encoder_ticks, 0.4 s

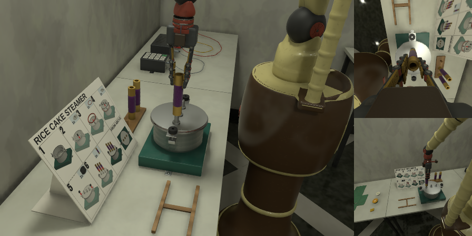R joints -35 -3 34 107 1 41 -63, 401 259 318, 0 1 -100, 99 11 0, 28. Torso joints 335. Base. Camera 141 1211 760, 22 -83 -51, -95 -30 6
1655,2018,2432,3269,2057,2515,1336,28,335,0,0,2048

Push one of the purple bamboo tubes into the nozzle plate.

1654,2025,2438,3268,2057,2503,1336,0,335,0,0,2048
